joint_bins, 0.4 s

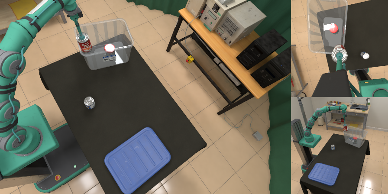R joints -31 30 5 56 -32 103 -1, 618 332 388, 6 4 -100, 0 -100 -4, 0. Torso joints 594. Camera 435 -426 1259, 31 25 -92, 82 -56 13

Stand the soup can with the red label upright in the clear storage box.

125 178 106 73 111 164 113 0 128
